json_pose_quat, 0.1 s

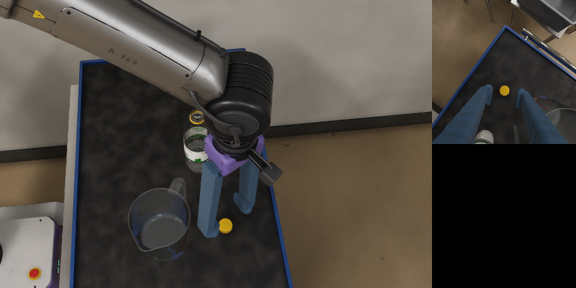R 897 -217 1038, 0 -1 -100, -87 -49 0, 62. Camera 820 -535 1897, 8 49 -87, 99 -12 2
{"arm": {"position": [0.897, -0.217, 1.038], "rotation": [0.003, 0.864, -0.504, 0.001], "gripper": 0.062}}

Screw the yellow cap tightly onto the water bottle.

{"arm": {"position": [0.896, -0.219, 1.019], "gripper": 0.051}}
